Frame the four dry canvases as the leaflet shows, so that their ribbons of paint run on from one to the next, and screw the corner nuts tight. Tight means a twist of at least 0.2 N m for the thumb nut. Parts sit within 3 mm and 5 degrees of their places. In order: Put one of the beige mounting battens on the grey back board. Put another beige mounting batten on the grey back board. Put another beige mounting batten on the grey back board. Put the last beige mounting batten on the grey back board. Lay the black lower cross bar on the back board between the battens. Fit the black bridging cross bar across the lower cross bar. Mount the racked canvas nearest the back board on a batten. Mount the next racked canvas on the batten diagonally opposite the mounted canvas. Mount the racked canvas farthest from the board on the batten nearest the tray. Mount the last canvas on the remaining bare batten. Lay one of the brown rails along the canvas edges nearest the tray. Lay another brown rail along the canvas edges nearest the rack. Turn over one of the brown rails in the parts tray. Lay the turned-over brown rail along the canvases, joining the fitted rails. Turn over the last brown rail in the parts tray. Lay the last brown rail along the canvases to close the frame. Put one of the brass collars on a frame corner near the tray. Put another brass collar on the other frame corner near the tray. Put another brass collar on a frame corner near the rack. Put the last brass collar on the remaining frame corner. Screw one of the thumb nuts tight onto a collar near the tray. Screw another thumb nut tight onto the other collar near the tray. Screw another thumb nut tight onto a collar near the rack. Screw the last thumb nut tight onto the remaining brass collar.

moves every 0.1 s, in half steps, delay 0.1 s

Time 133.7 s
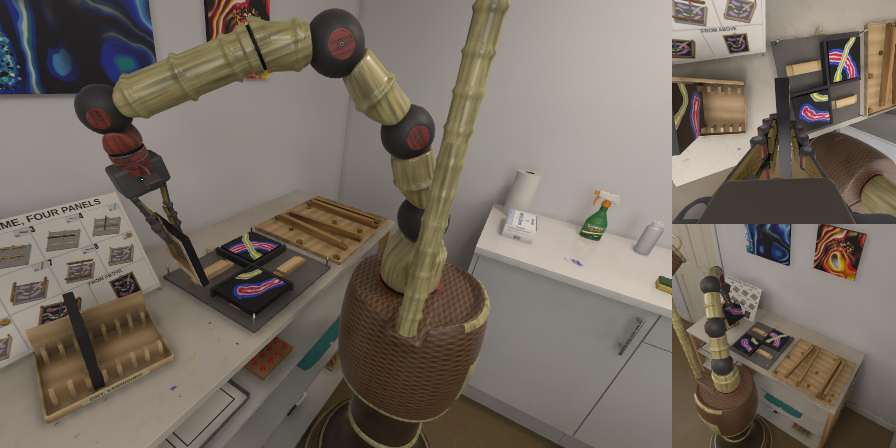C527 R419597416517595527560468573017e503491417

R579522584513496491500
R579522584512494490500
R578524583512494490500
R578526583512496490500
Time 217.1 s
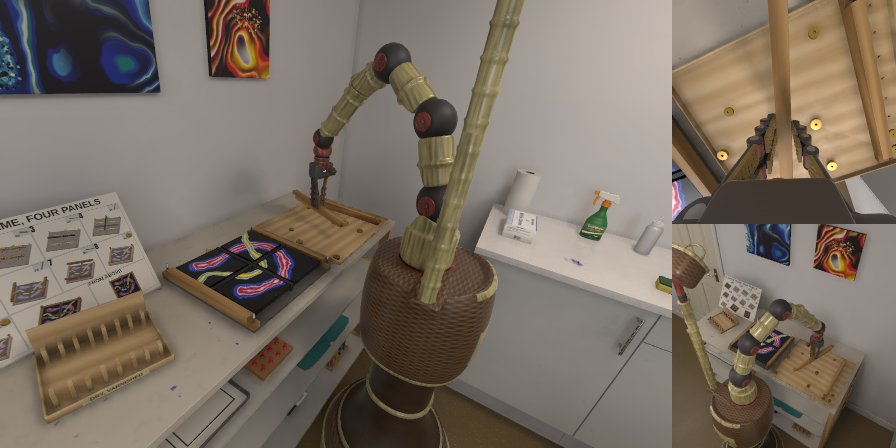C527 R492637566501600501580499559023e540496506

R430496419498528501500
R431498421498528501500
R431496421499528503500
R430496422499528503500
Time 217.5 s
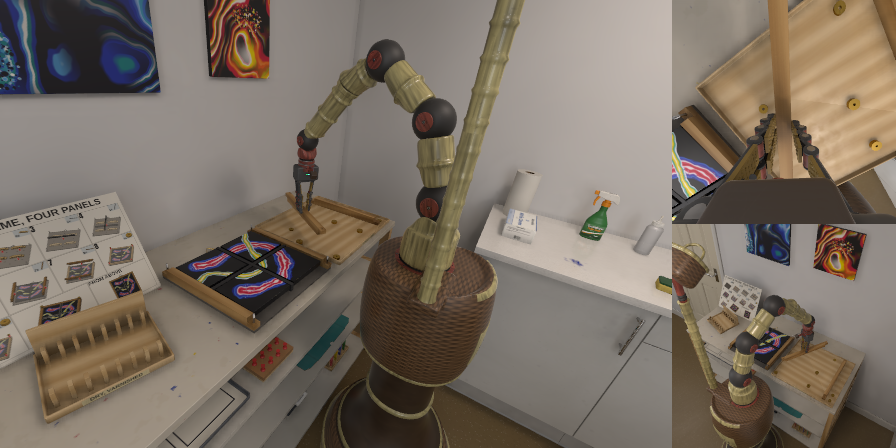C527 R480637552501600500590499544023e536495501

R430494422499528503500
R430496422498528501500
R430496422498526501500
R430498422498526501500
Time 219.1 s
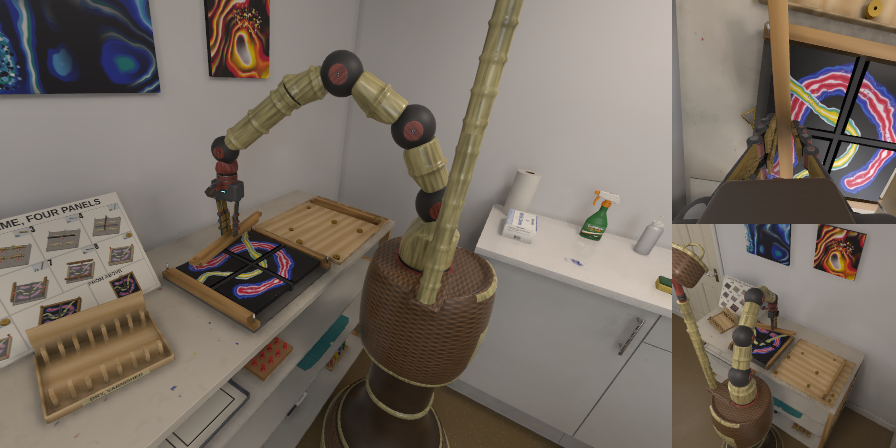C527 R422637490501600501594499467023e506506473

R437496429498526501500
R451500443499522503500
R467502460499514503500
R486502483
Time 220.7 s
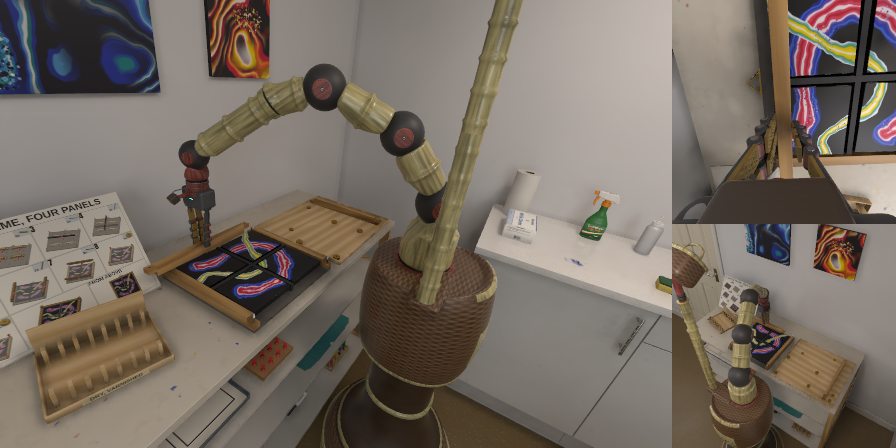C527 R407638475501600500586499449023e497514465

R507496555
R510496582
R511498586
R510502570500502500500
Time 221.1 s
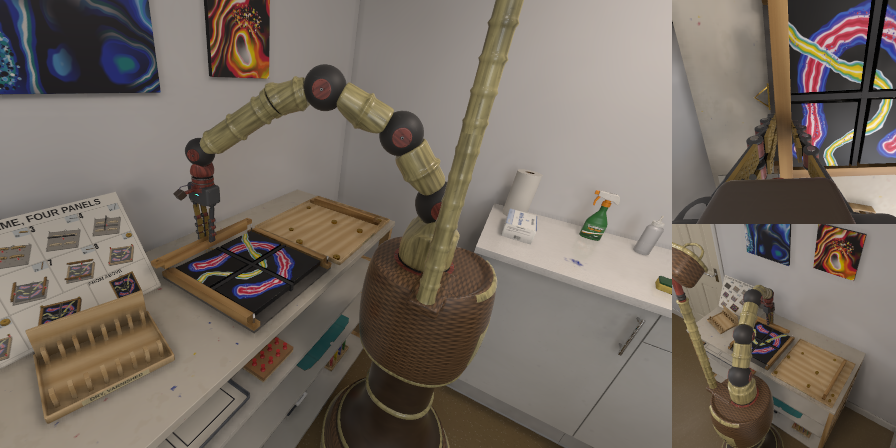C527 R408639486501600500586499449023e497514470

R506506546
R504514521
R504520507
R504518499
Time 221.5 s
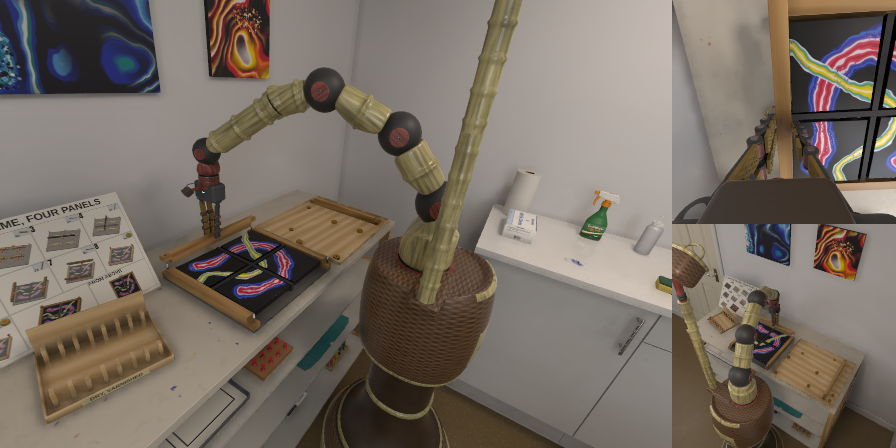C527 R409642494501600500586499448023e496517475

R503510501
R502502503
R505500504
R504498502
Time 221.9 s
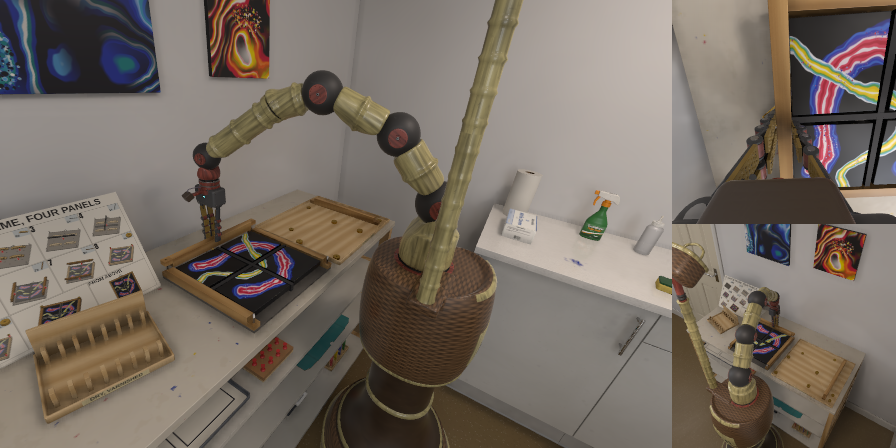C527 R409644494501600500586499449023e496518475

hold
R502498499
Re484504498
hold
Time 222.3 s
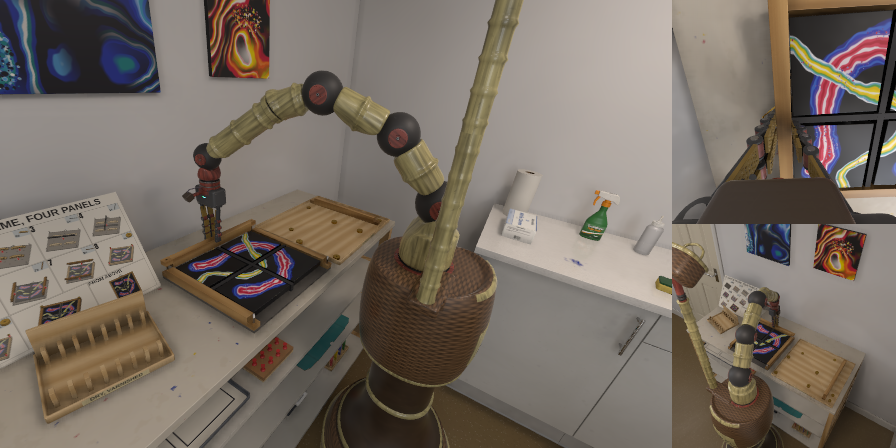C527 R409645494501600500586499448023e496518476

R502498499
R503500501
R504500502
R504498502
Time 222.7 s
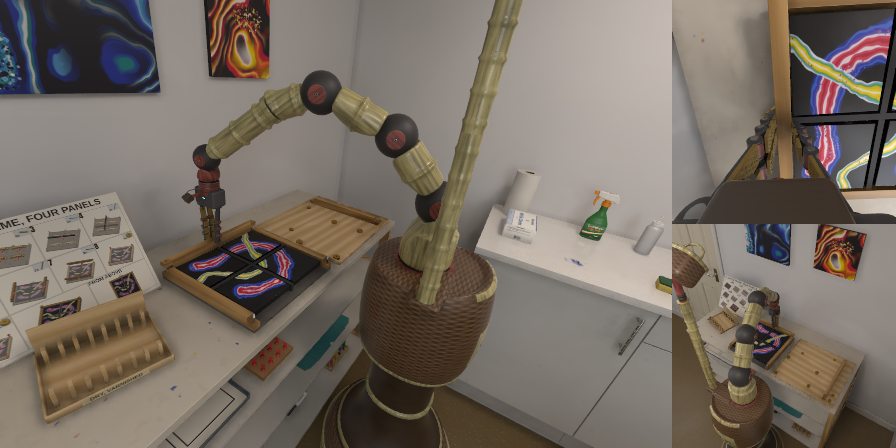C527 R409646494501600500586499449023e495518475

hold
hold
R503500501
R503504501
R503506501
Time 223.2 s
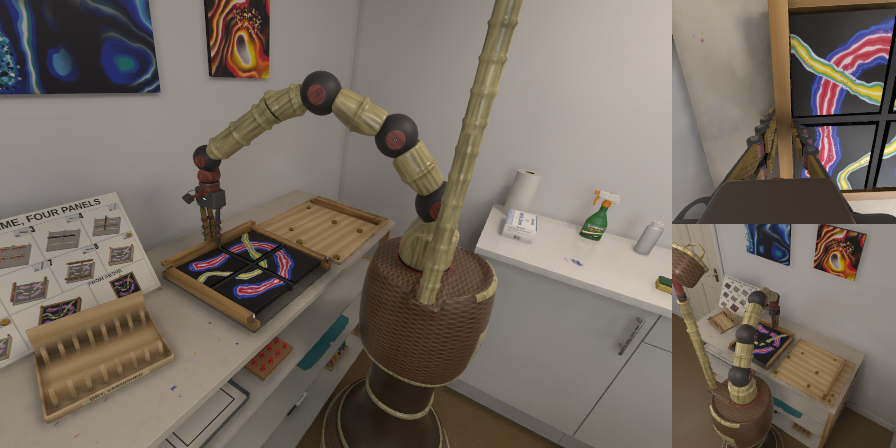C527 R409647494501600500586499449023e495519476

R504504502
R503502501
R502500499
R503500501
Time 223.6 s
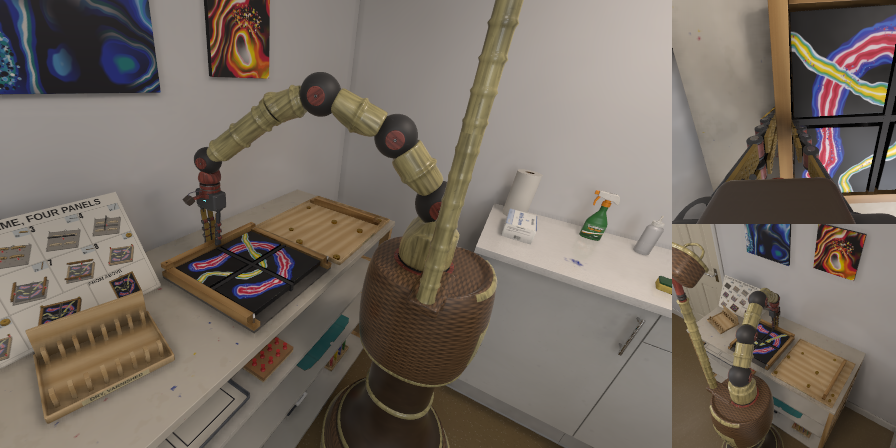C527 R409648494501600499586499449023e494519476

R504500502
R504500499
R505498497
R503498498
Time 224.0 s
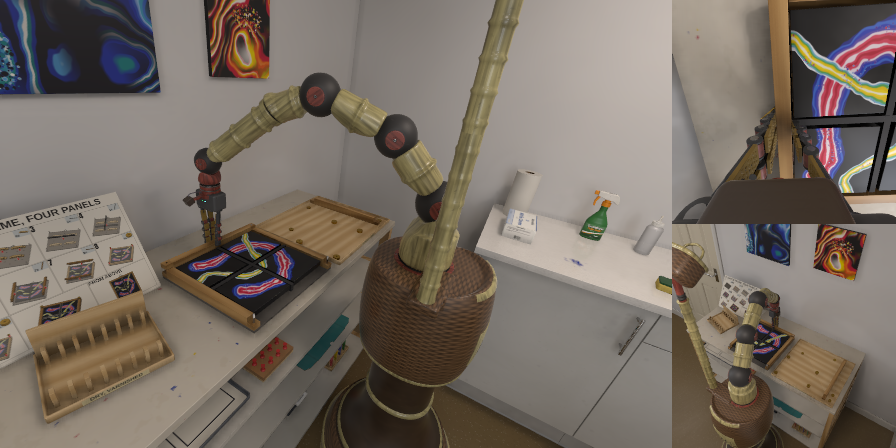C527 R409648494501600499586499449024e494520476

R501498502
R504498502
R507500503500500500500
R506500501
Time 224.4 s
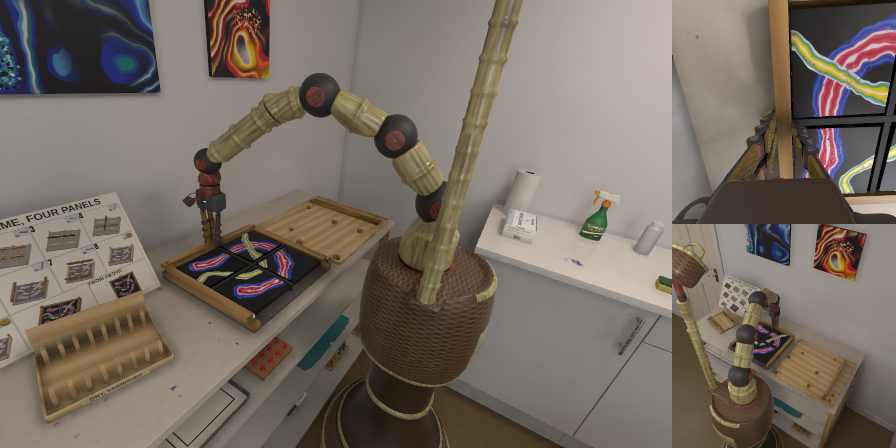C527 R409649494501600499586499449023e494520476

R503500501
R502500499
R502502499
R503500501
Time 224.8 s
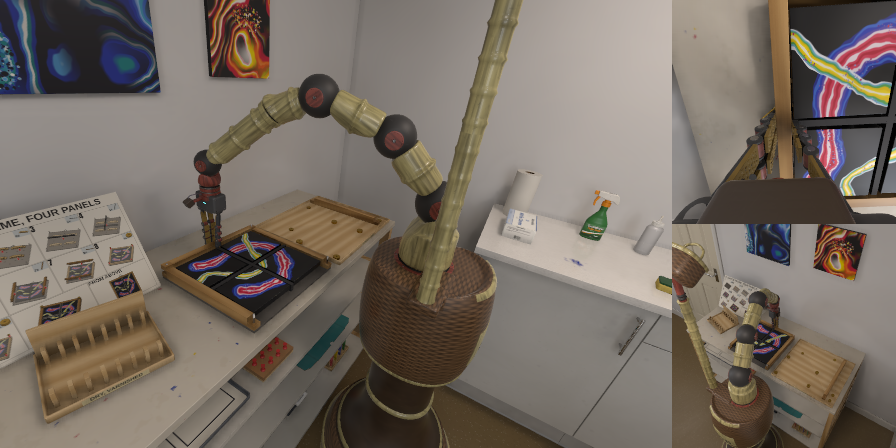C527 R409650494501600500586499449023e494520476

hold
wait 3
R503496501500500500514
R503496501500500500508
hold
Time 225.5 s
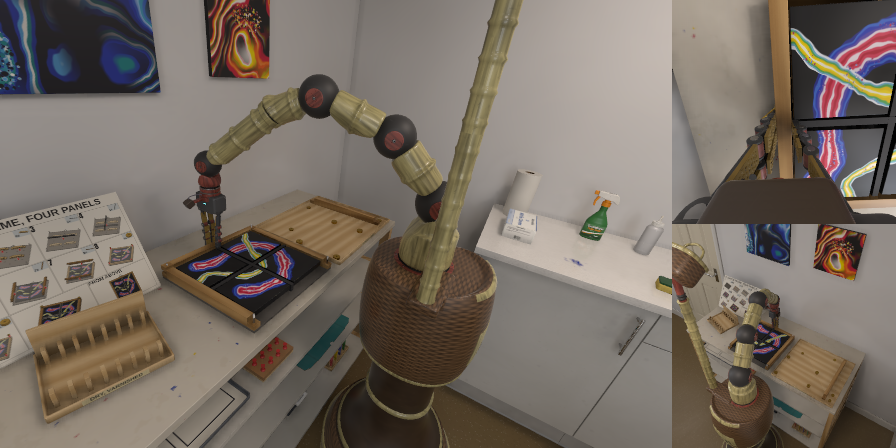C527 R409651494501600500586499449023e494521476

hold
hold
hold
R507484503
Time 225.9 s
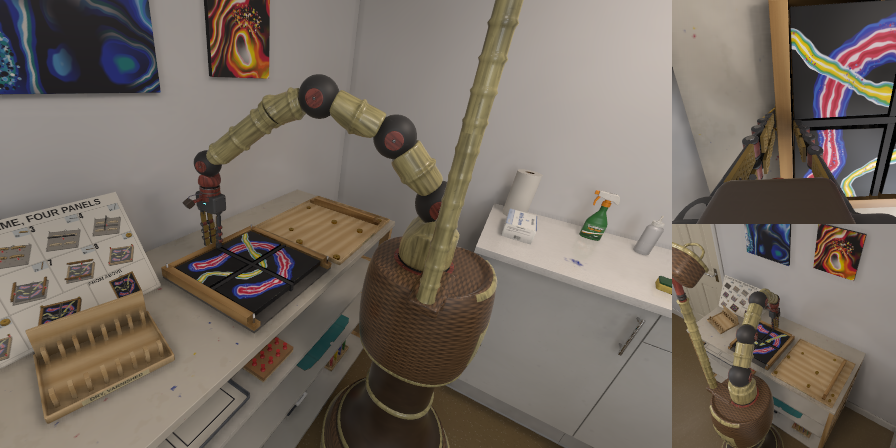C527 R409650494501600500586499449032e494521476

R510462505500500500503
R532450520500508500500
R564462539500518500500
R589480556500526500500
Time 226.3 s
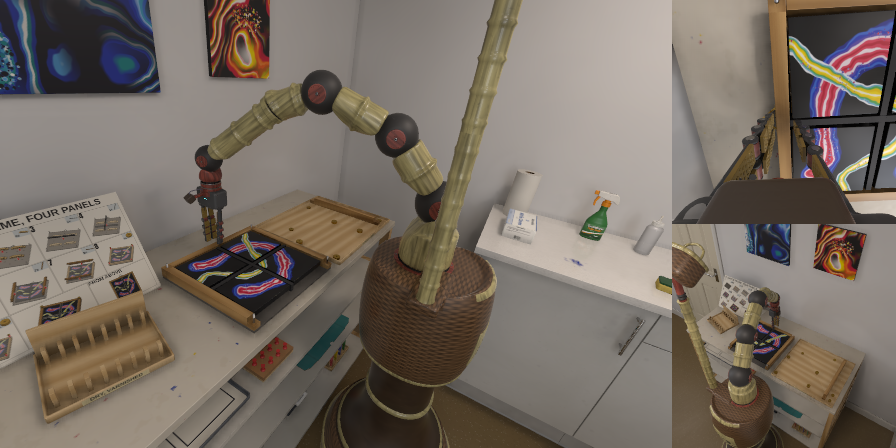C527 R411645495501600500585499447032e497516476

R597492561500530500500
R597496561500530500500
R597498561500530500500
R598498563501528497500
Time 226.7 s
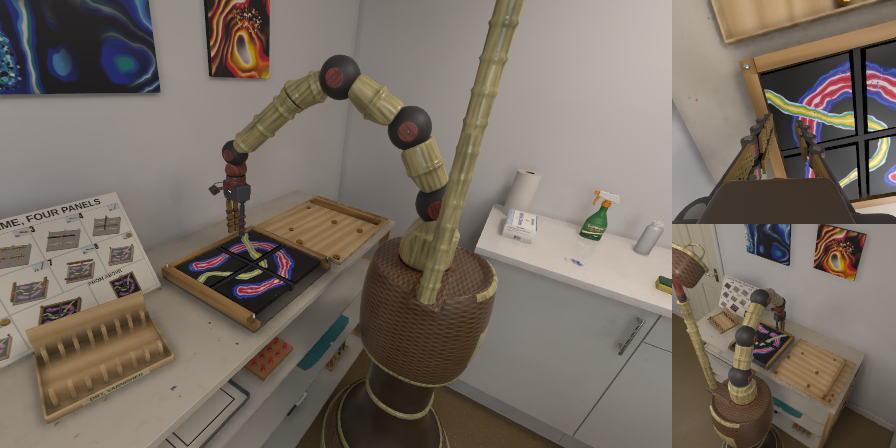C527 R429643507500600499573500432035e507507482

R598496563501528497500
R598496563501528497500
R598496563500530500500
R601498563500530500500
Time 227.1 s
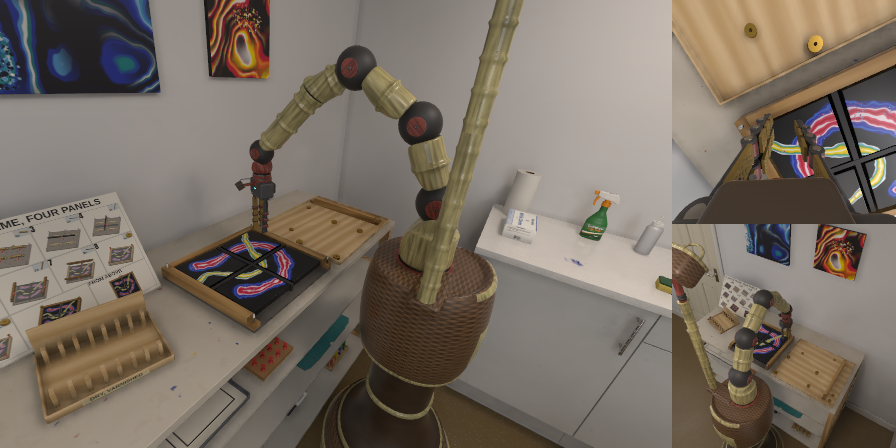C527 R451643520500600499556499417035e520500489

R599496564502530499500
R598496563502528499500
R597496561501528497500
R598498563501528497500
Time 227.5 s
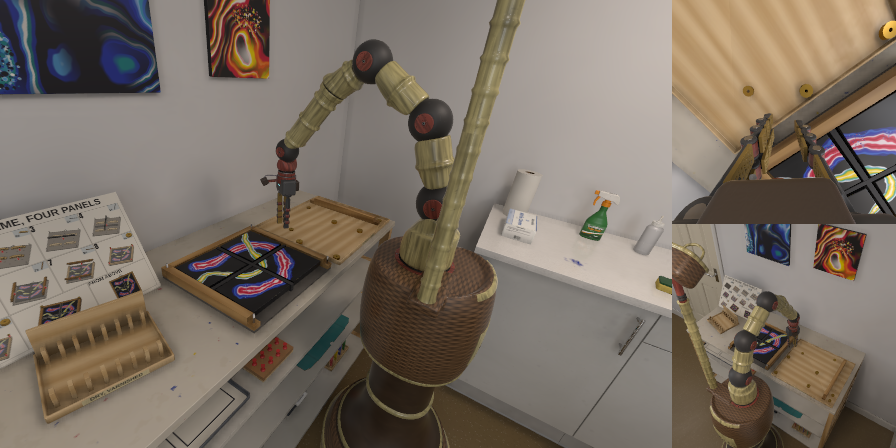C527 R470643532500600499538499408035e530496494

R598498563502530499500
R600498561502530499500
R600496561502528499500
R598496563501528497500
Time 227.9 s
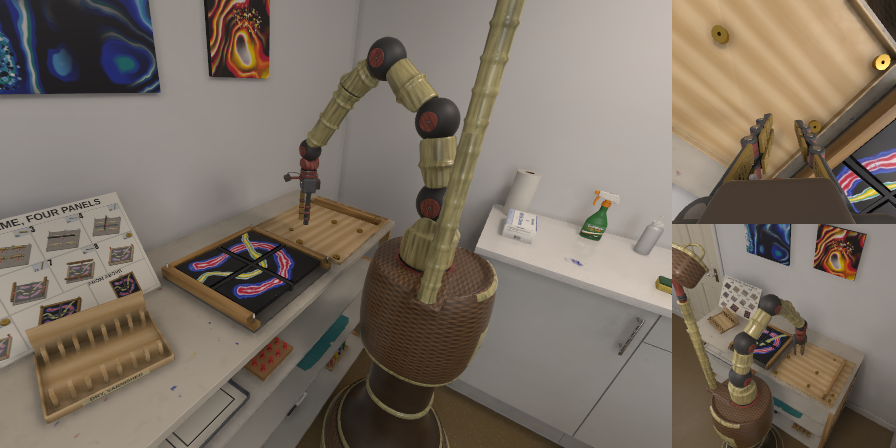C527 R487643543500600499521499402035e538494498

R598496563501528497500
R598496563501530497500
R600498561502530499500
R600498561502530499500
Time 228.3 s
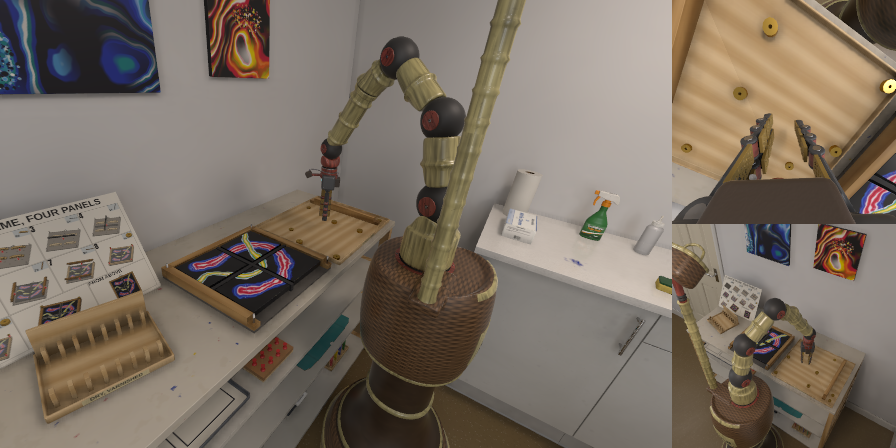C527 R506643556500600499501499400035e547492504

R597498561502528499500
R595496562501528497500
R597496561501528497500
R597496561502530496500
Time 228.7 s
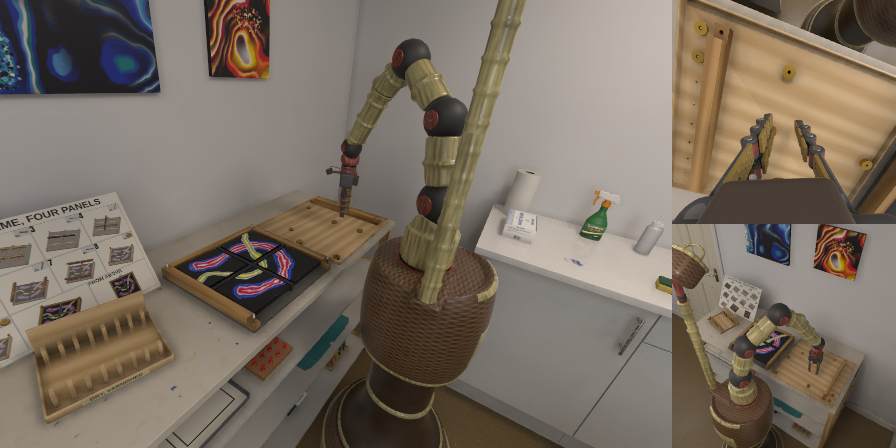C527 R528643569499600499478498402035e559493511

R599498560503530498500
R596496559502528499500
R593496559502526499500
R580496550501524497500
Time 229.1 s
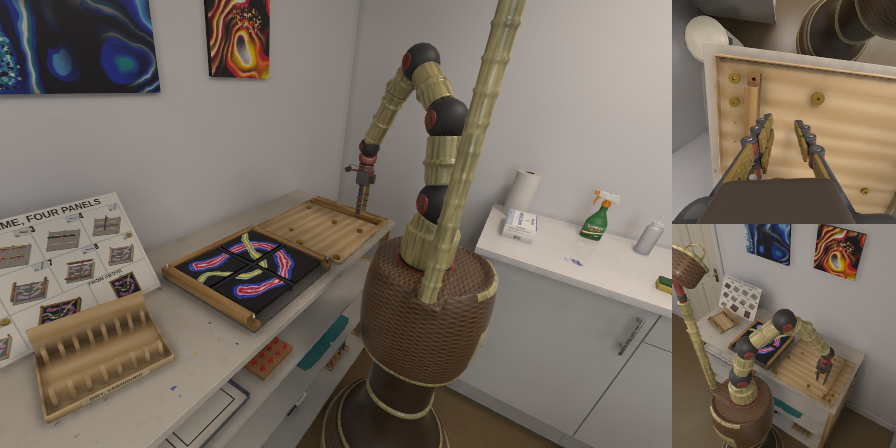C527 R545643580499600499461499408035e565494515

R561498539501518497500
R537496524501512497500
R515496509
Re497494509
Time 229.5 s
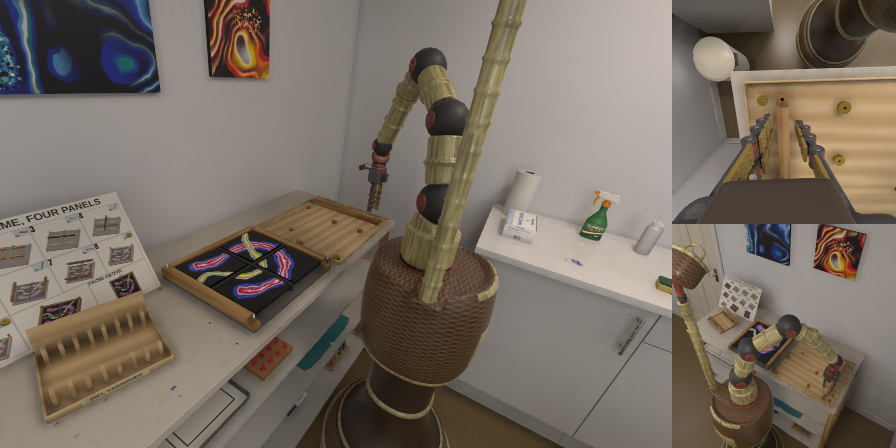C527 R558643588500600498449498414035e571496520

hold
hold
hold
hold
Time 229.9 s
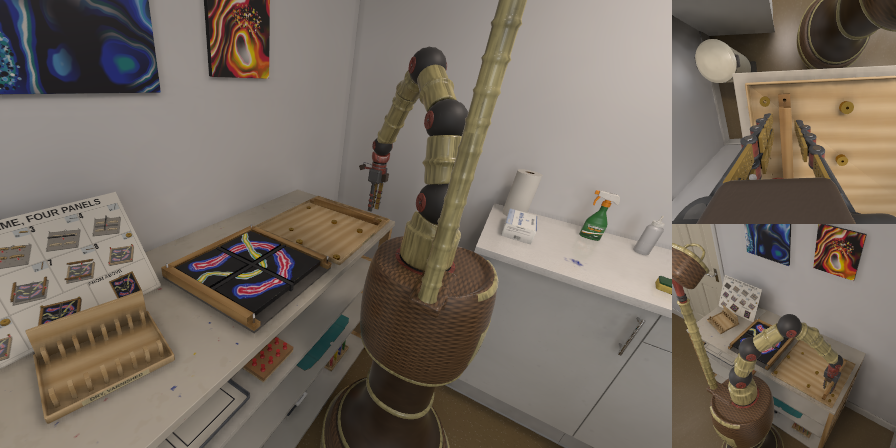C527 R558643589500600499449499414035e571495521

hold
R499496496
hold
R501496494
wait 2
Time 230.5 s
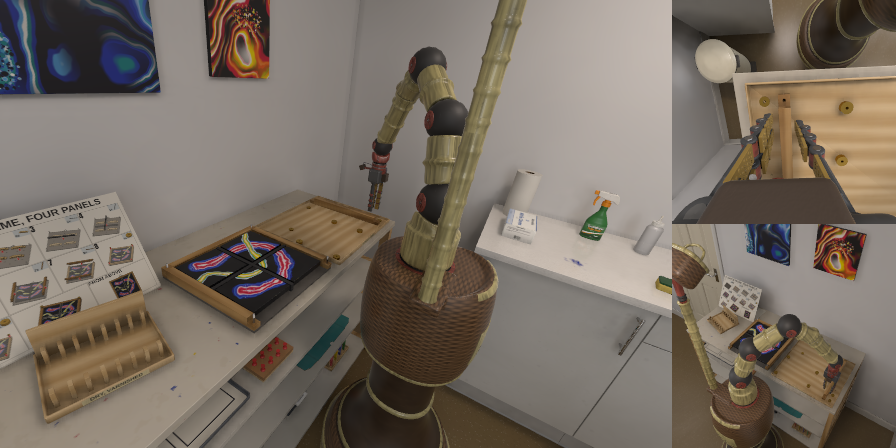C527 R558643588500600499449499414035e571495520

hold
R498516497
R497536495
R497550492
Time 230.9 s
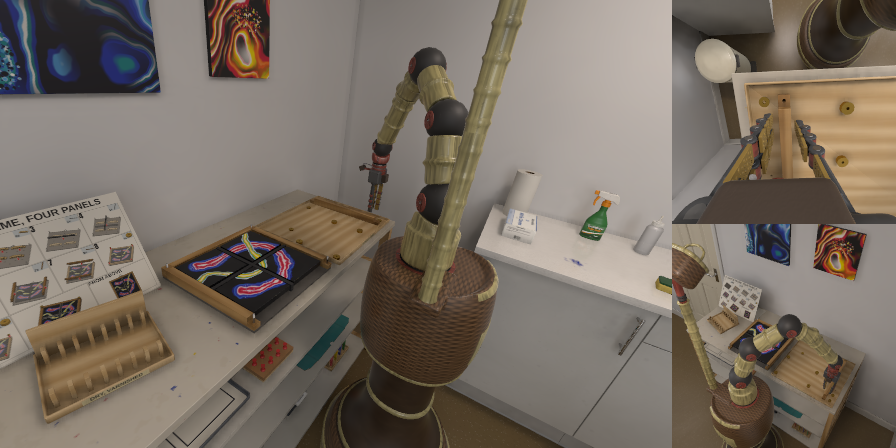C527 R558647588500600499449499414035e570497522

R499546498
R501536497
R502526496501500502500
R502510496
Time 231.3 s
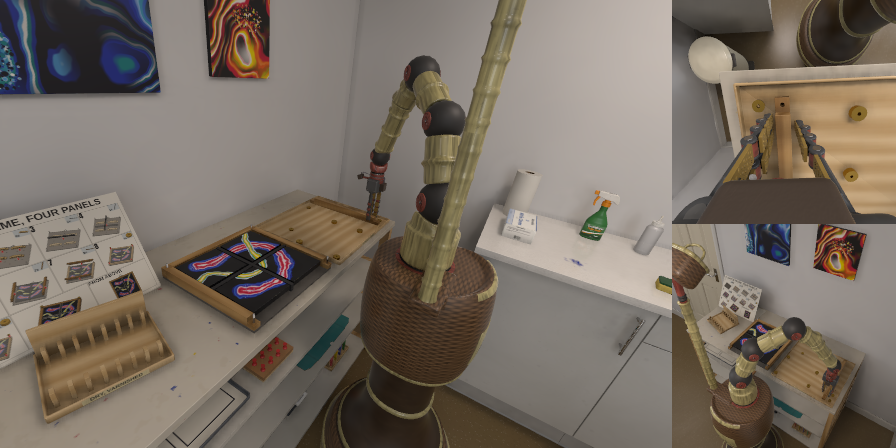C527 R558655588500600499449499414035e570502527

hold
hold
R499496498500500500487
hold
hold
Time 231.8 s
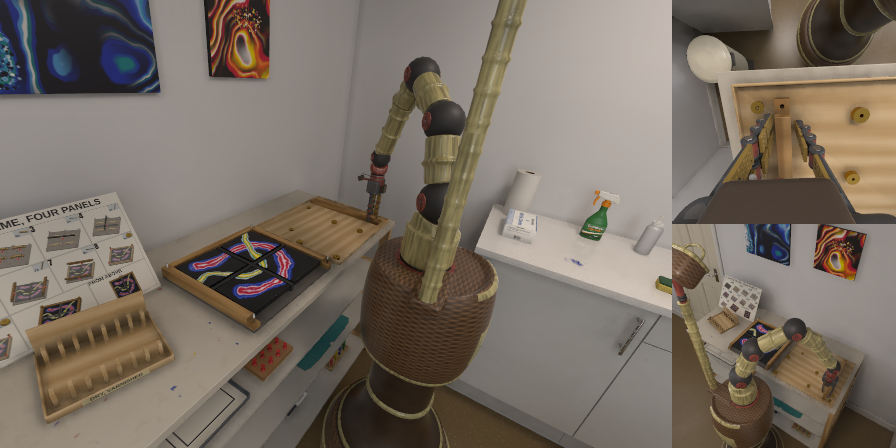C527 R558655588500600499449499414035e570502527

hold
hold
hold
hold
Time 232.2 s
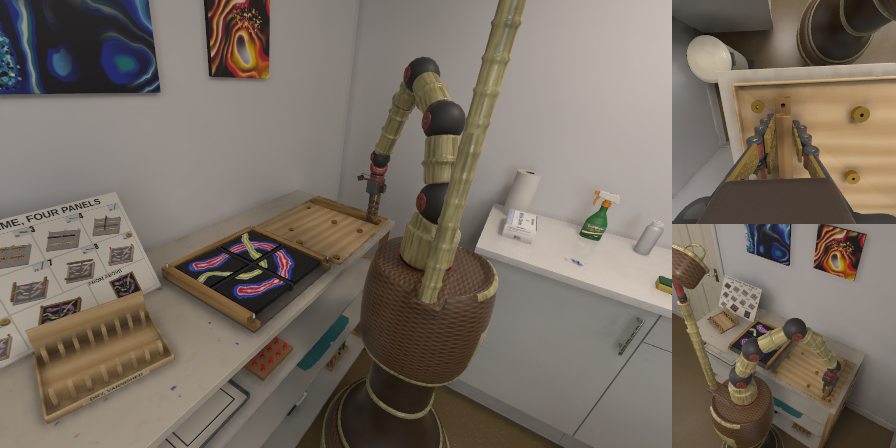C527 R558655588500600499449499414024e570502527

hold
R501472497501500502500
R499444498503502505500
R495410503507502510500
R489394505508502512500
R480386510510500515500
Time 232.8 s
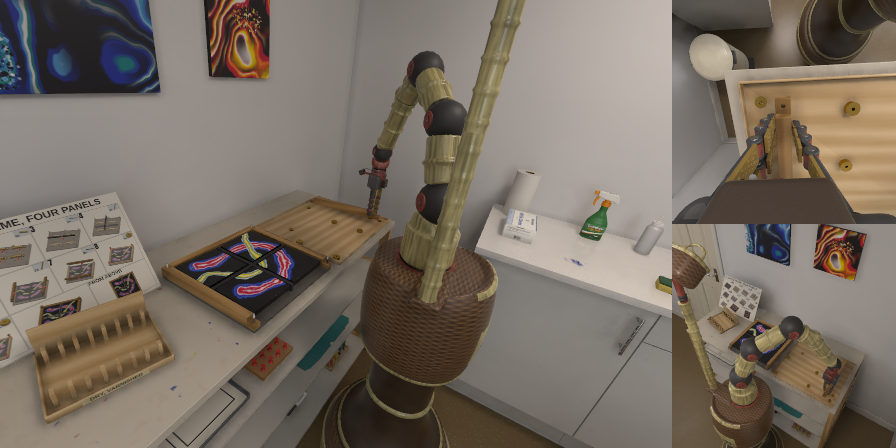C527 R557644588496600501448499414024e572494518

R472386516509500518500
R470388520509500518500
R467388522509500518500
R460390523510500520500
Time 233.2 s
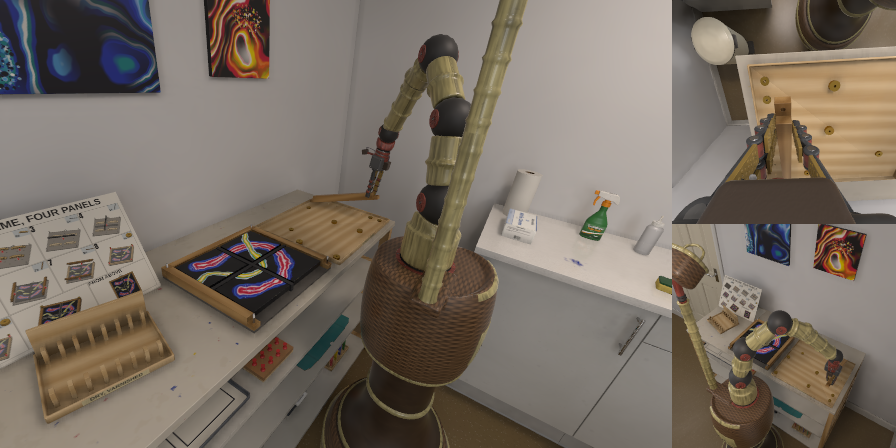C527 R552625591486599508448499415024e574487509

R454394525511500521500
R448398529513500523500
R441404534514500525500
R439410535514500525500
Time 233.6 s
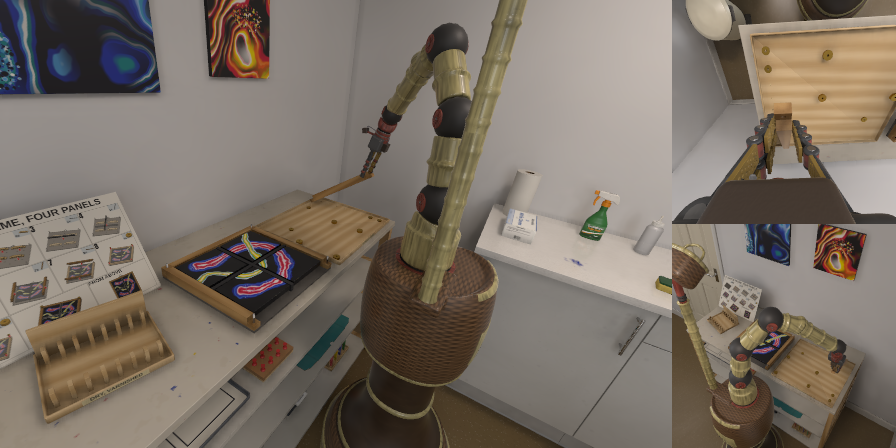C527 R542602598472595516448499414024e576481498

R442418535514500525500
R454432528512500518500
R466452517509500513500
R481470508
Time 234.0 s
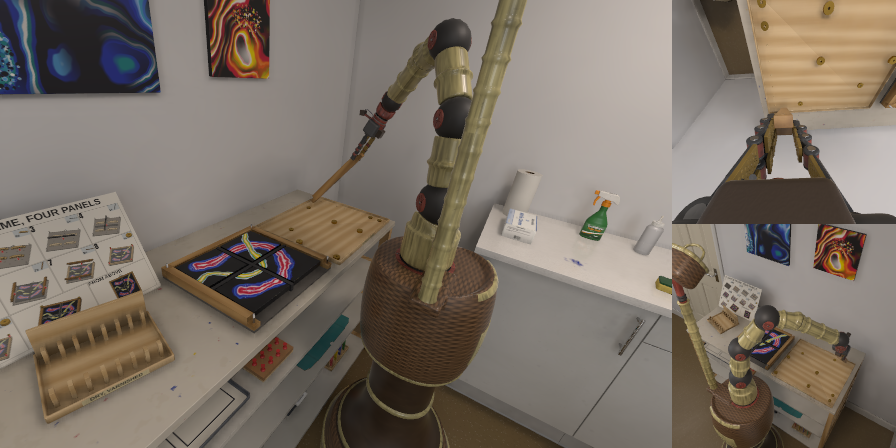C527 R531588605460588524448499415024e576479496

hold
hold
hold
R502496496501500502490
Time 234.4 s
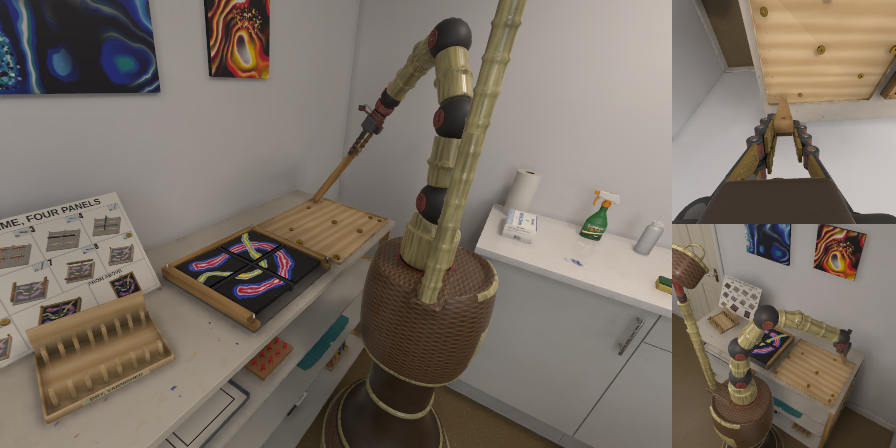C527 R529586606458587525448499414024e576479496

R501496497501500502490
R501496497501500502490
hold
hold
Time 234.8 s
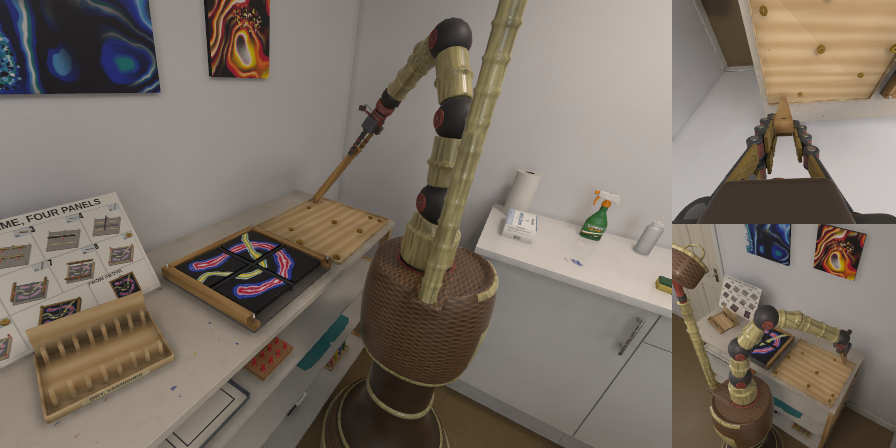C527 R529586606457587525448499414024e576479496

hold
R501492497500500500500
R501474497496500493500
R499452496490500485500
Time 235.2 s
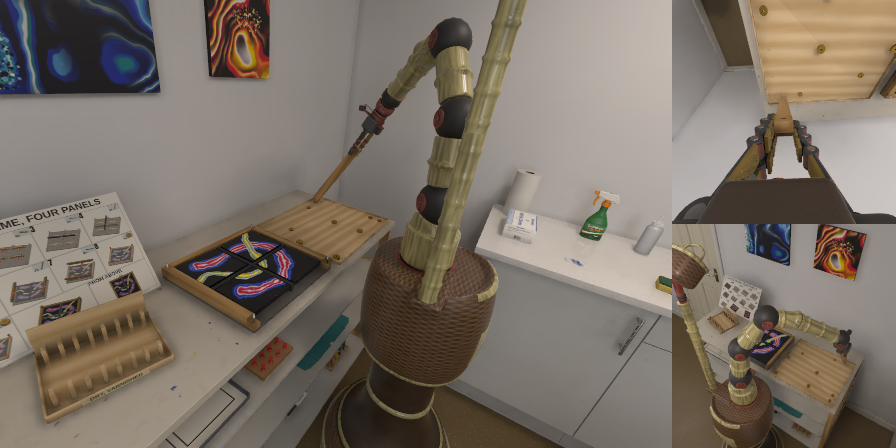C527 R530586606457587525448499414024e576479496

R501434497486500475500
R501434497483500470500
R501444497481500467500
R502458499480500465500
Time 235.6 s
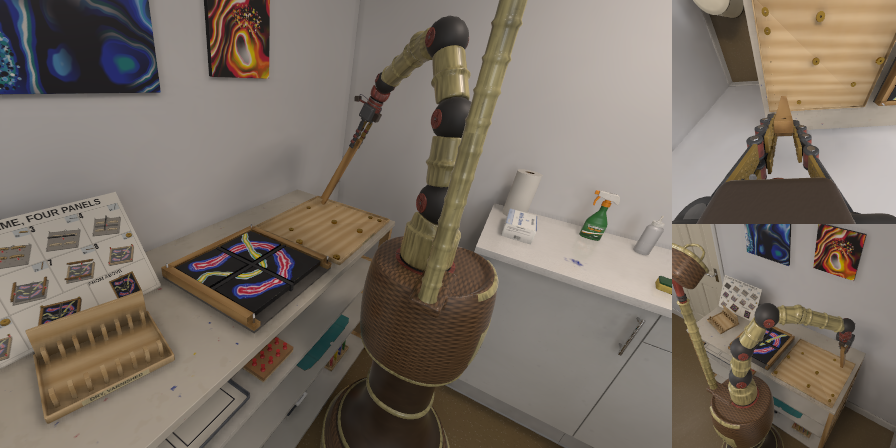C527 R530574605474596514448499415023e572479499

R502474499480500465500
R501482497480500465500
R499494496480500465500
R501500497480500465500
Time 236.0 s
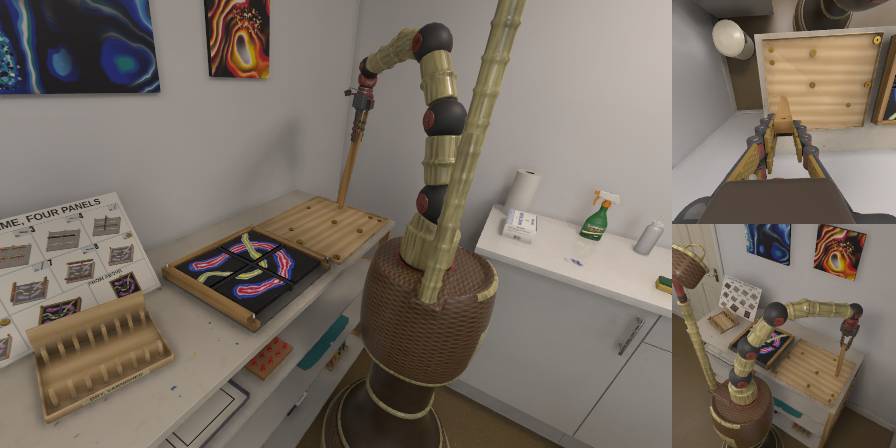C527 R530570606499600500448499415023e564484509

R501510497481500467500
R501520497481500467500
R501532494480500465500
R501540494478500467500
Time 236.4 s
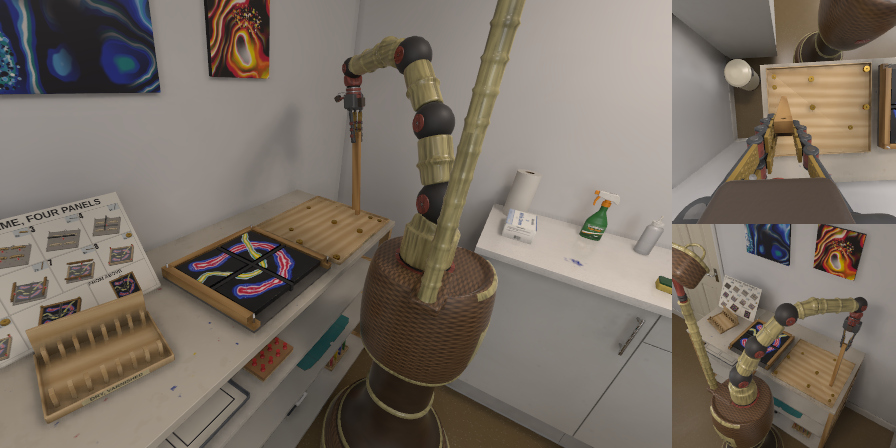C527 R530573606522596486448499415023e555494521

R498544497480500470500
R494542499486500475500
R482540505
R472536511500500500508
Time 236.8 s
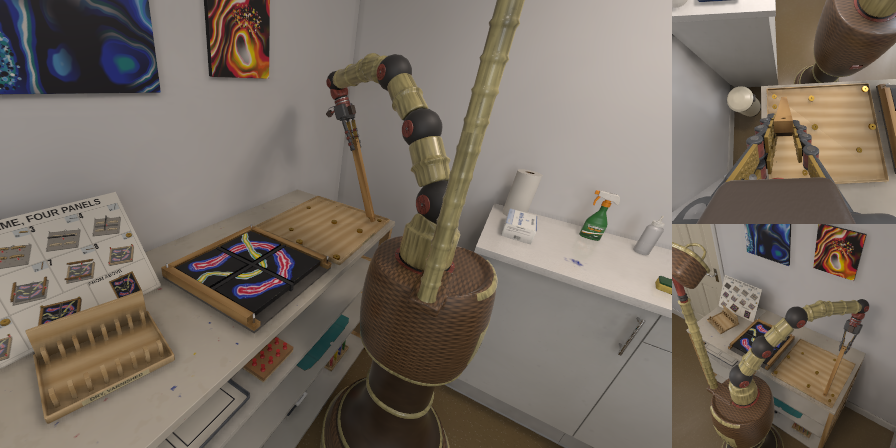C527 R529582606541588474448499415023e546505531

R463532517503500508500
R461540521507500510500
R454554525510500515500
R448564529513500523500
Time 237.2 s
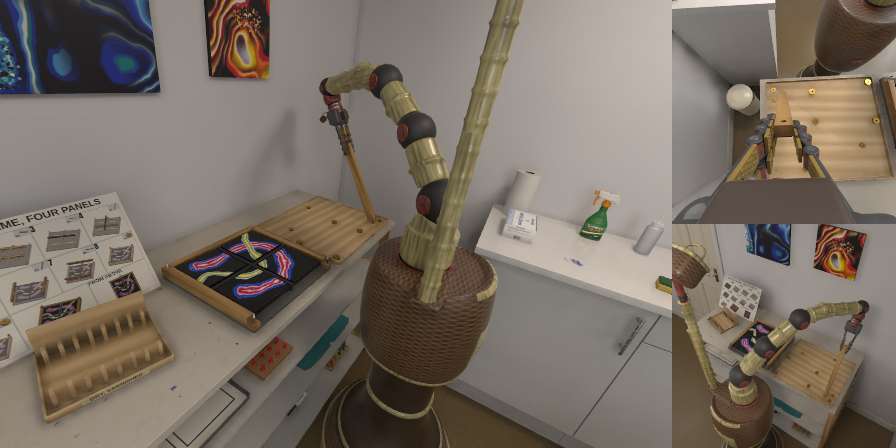C527 R521589611538590477448499415024e543511535

R439576535516500528500
R434580538521500532500
R436592534522500533500
R443598530522500533500
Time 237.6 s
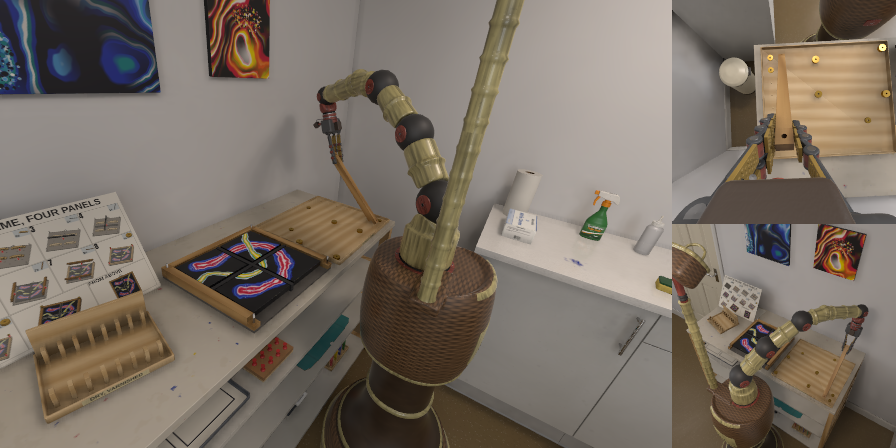C527 R510602618524596484448499415024e541514536

R453604523517500530500
R459606522515500526500
R468610516512502518500
R474608512508502512500
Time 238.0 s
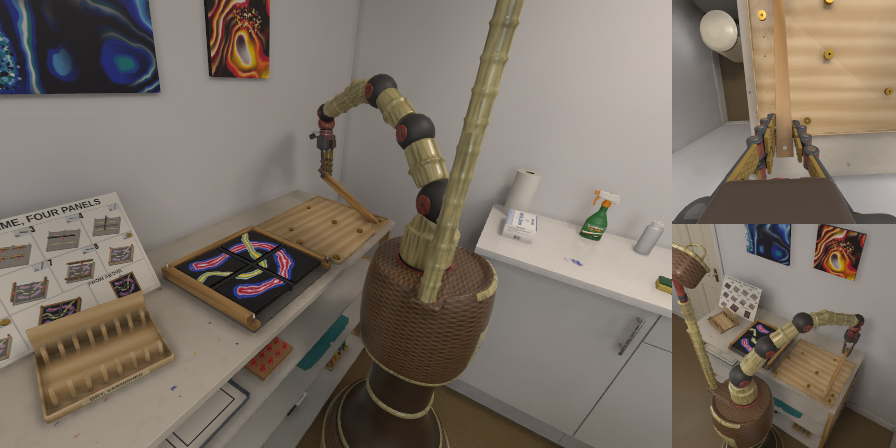C527 R500623623505600495449499414024e541518538

R483596506504500507500
R489574502
R496552501
R501542497
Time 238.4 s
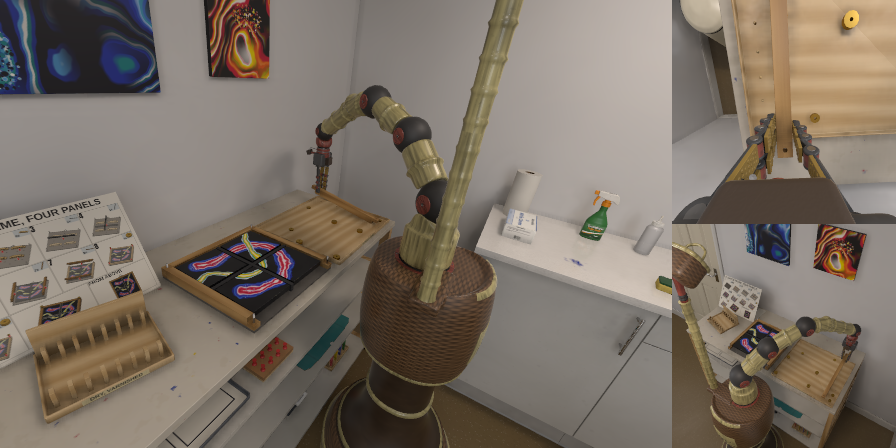C527 R495643626501600498448499414024e539527542

R501540497
R501542497
R501542497
R502536496
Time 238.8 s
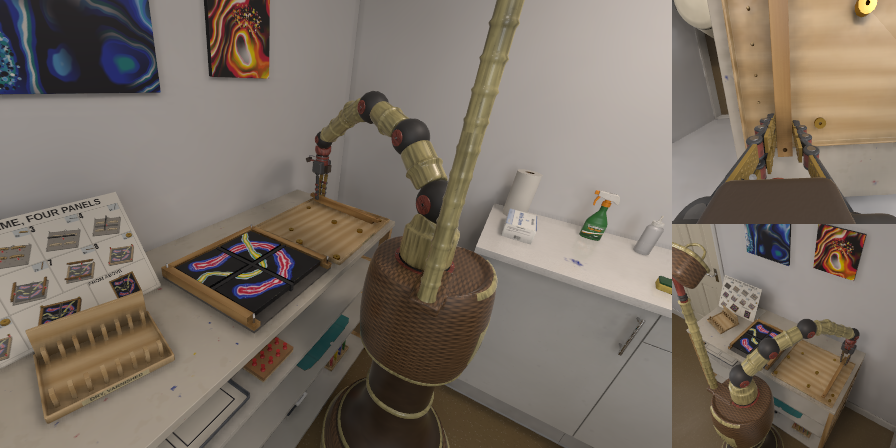C527 R495653626500600498448499414024e537533545

R504518495
hold
hold
R502508496499500498514
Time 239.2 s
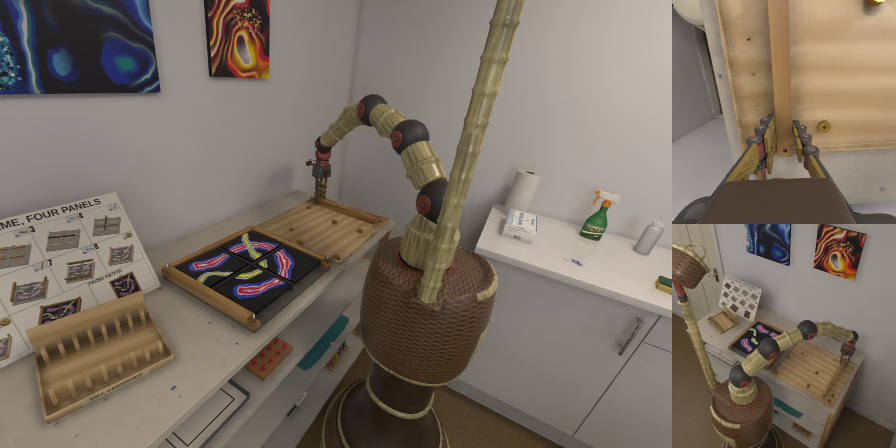C527 R495656626499600499448499414024e537534545

R502508496500500500509
hold
hold
hold
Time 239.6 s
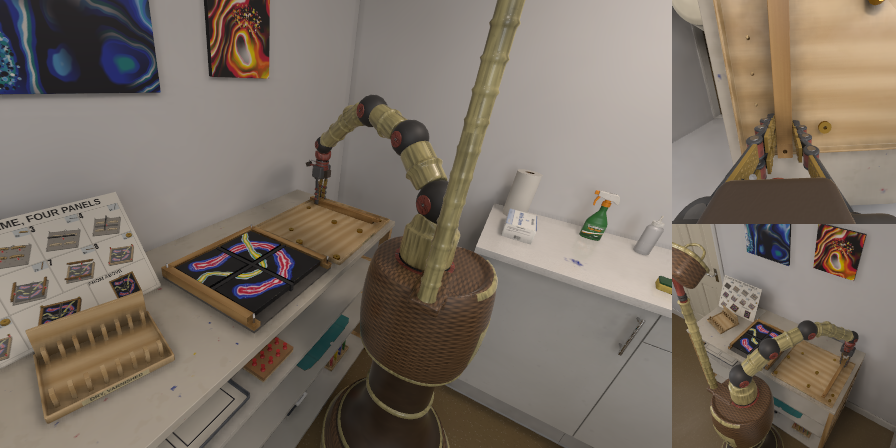C527 R495657626499600499448499414026e537534545

R502494496
R501488494
R501470494
R502448496
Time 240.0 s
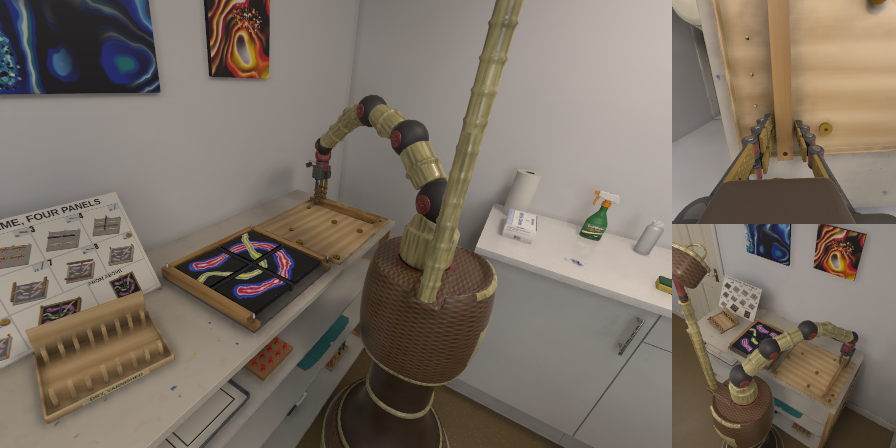C527 R495657625499600499448499414033e538533545

R513426491
R530422480
R555446464
R570476457
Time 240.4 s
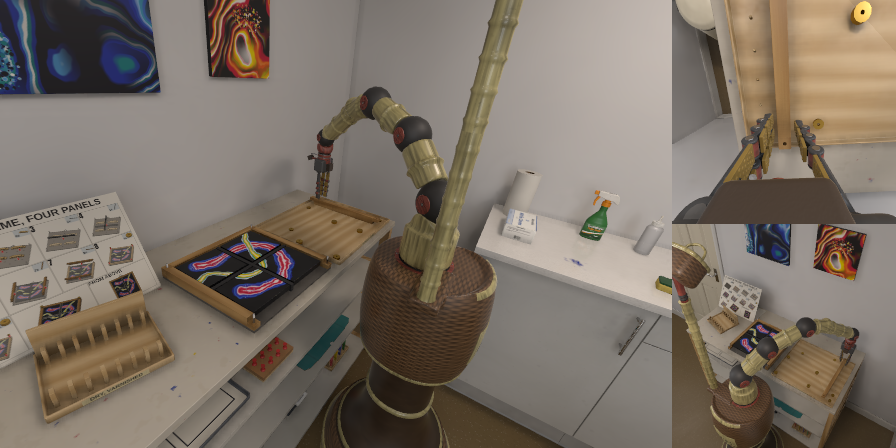C527 R498646624499600499448499414033e540525541

R565500460
R545500473499500498500
R522500483
hold
